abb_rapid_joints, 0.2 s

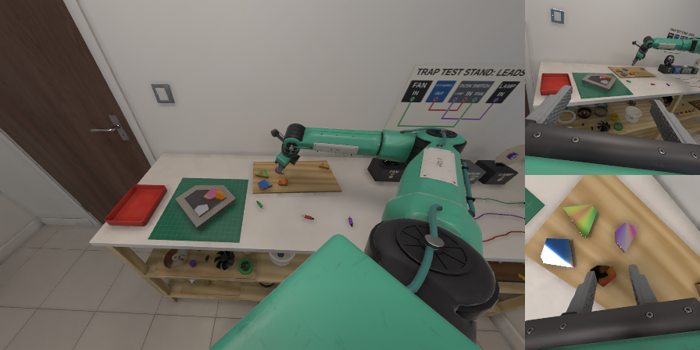R joints 80 80 -88 111 -116 71 21, 560 -510 965, 36 -18 -91, 20 -94 27, 45. L joints -12 34 51 125 127 -87 136, 363 392 1134, 43 -90 -7, -90 -43 2, 110. Torso joints 655. Base. Head -37 41. Camera 120 -52 1454, 60 -46 -66, -61 -79 0
T_ROB_R: MoveAbsJ [79.9,80.4,-87.8,110.7,-115.8,71.1,21.1], vmax, fine, tool0;
T_ROB_R: g_MoveTo 45.1;
T_ROB_L: MoveAbsJ [-11.7,34.2,50.8,124.9,126.8,-86.9,136.4], vmax, fine, tool0;
T_ROB_L: g_MoveTo 110.0;
Set_torso [655.1];
Set_base [0.0,0.0,0.0];
Set_head [-37.4,40.9];

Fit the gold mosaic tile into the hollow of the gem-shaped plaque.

T_ROB_R: MoveAbsJ [78.7,84.5,-87.1,106.5,-113.8,68.4,9.0], vmax, fine, tool0;
